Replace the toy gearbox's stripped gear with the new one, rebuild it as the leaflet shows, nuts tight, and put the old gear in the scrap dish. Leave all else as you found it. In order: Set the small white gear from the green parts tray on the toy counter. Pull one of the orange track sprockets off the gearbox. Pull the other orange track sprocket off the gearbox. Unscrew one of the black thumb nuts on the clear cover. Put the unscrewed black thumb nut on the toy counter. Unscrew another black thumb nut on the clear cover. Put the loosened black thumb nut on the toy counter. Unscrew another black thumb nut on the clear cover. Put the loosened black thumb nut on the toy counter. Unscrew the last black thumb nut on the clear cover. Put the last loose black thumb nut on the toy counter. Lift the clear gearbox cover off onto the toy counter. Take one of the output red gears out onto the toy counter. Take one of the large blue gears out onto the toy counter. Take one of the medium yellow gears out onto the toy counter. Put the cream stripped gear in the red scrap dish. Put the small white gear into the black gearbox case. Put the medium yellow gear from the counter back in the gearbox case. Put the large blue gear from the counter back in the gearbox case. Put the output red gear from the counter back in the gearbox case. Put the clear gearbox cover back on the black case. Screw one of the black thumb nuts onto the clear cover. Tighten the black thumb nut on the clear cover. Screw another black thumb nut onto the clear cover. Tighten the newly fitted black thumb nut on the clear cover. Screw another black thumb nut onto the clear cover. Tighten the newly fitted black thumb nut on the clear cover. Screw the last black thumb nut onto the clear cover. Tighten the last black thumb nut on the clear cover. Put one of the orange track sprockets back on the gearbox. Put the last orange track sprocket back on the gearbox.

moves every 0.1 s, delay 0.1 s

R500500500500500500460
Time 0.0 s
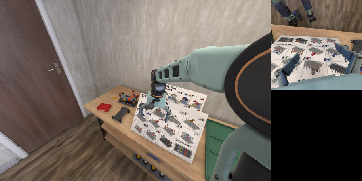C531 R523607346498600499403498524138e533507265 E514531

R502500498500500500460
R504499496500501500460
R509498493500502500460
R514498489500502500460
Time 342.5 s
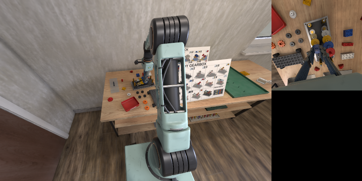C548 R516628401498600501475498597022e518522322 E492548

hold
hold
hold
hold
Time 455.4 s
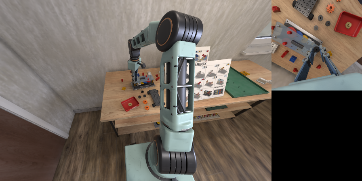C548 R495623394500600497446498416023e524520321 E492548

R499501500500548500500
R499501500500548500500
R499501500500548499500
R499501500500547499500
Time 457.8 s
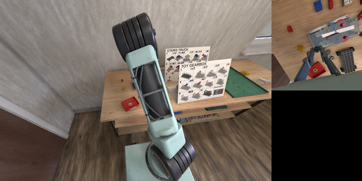C548 R495623396501600502599498511023e495521314 E492548

hold
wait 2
R500501500500499500514
R500501500500499500510
hold
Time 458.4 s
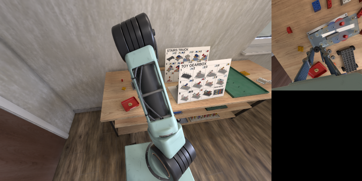C548 R495623396501600502600499509024e495521314 E492548

hold
hold
hold
R500500500500495500500
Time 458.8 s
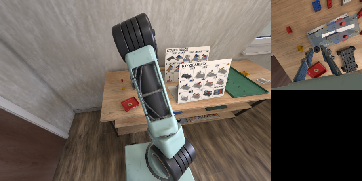C548 R495624396501600502600498509033e495521314 E492548

R500500500500489500500
R500500501500481500500
R500499501500472500500
R500499500500463500500
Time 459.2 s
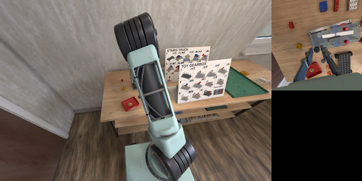C548 R495624396501600502595498531033e496521314 E492548

R500499500500458500500
R500500500500455500500
R500500500500453500500
R500500500500453500500
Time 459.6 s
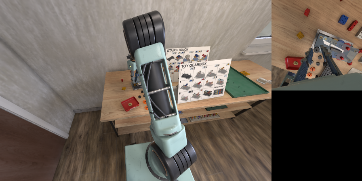C548 R494623396499600502555498583033e501520315 E492548

R500499501500453500500
R500500501500452500500
R501500500500452500500
R501500499500452500500
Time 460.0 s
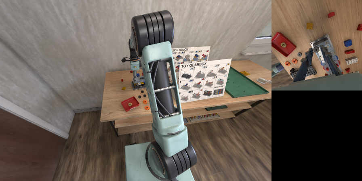C548 R493623396498600502486498599033e506519316 E492548

R500500499500453500500
R499501500500453500500
R500501500500452500500
R500500500500452500500
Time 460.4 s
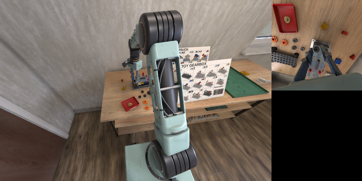C548 R493623395498600500423498564033e510519317 E492548

R500499500500452500500
R500500500499453500500
R501500500499453500500
R501501500500453500500
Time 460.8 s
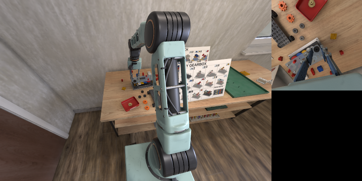C548 R494623394498600498400498496033e515519318 E492548

R500500499500452500500
R499500499500452500500
R500500500500452500500
R500500500500452500500
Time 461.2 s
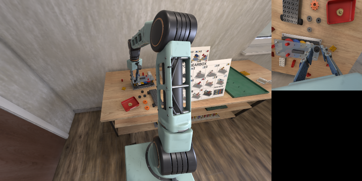C548 R495623394500600498429499430033e520519319 E492548

R500500500500452500500
R500499500500452500500
R500499500500452500500
R499500500500453500500
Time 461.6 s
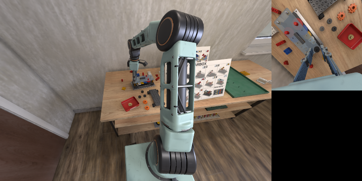C548 R496623394502600498495499400033e524520320 E492548

R499500500499453500500
R500500500500452500500
R501500500500452500500
R500500500500453500500
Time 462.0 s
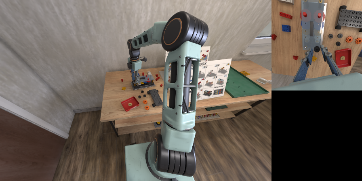C548 R496623395503600500563498423033e529521322 E492548

R500500500500453500500
R500500500500453500500
R500500500500455500500
R500500500500461500500
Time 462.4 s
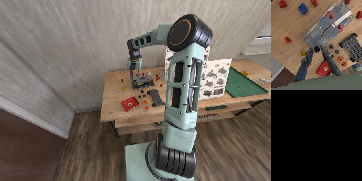C548 R495623396502600502598498483033e535523323 E492548

R500500500500468500500
R500500500500478500500
R500500500500485500500
R500500500500493500500
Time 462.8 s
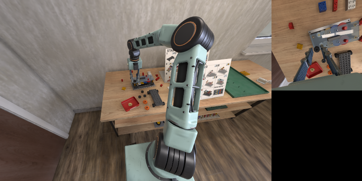C548 R495623396502600502597498526033e538525324 E492548

hold
hold
R500500500500500500477
hold
hold
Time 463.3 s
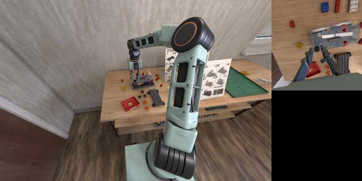C548 R495623396502600503595498530031e539525325 E492548

hold
hold
hold
hold
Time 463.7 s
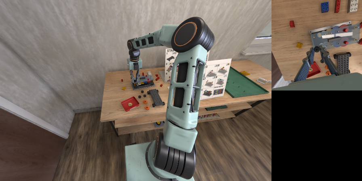C548 R495623396502600503595498530023e539525325 E492548

hold
R500500500500505500500
R501500500500511501500
R501500500500520501500
R500500500500528500500
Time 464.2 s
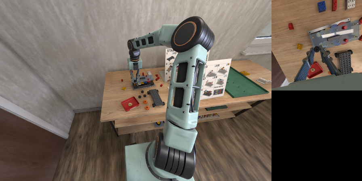C548 R495623396501600502598498518023e538525324 E492548

R500500500500536500500
R500500500500542500500
R501500500500546500500
R501500500500547500500
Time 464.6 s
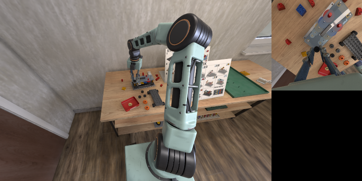C548 R496623396503600501592498461023e534523323 E492548

R501500500500548500500
R500500500500548500500
R500500500500547500500
R500501500500548500500
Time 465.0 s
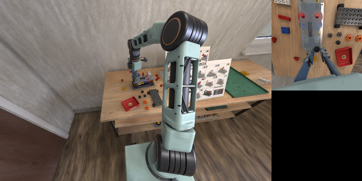C548 R496623395502600499543498410023e529521321 E492548

R500501500500549500500
R500501500500549500500
R500501500500547500500
R500501500500547500500
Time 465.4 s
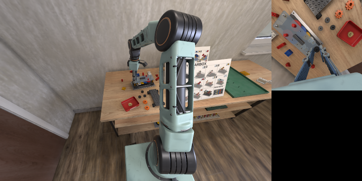C548 R495623394501600498470498405023e523519320 E492548

R500501500500547500500
R500501500500548500500
R500500501500548500500
R500500501500548500500
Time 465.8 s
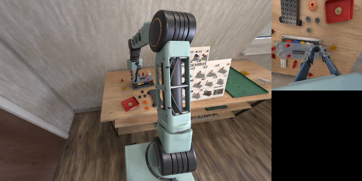C548 R495623394499600498414498449023e519519319 E492548

R500500501500547500500
R500500501500548500500
R500500501500548500500
R500500501500548500500
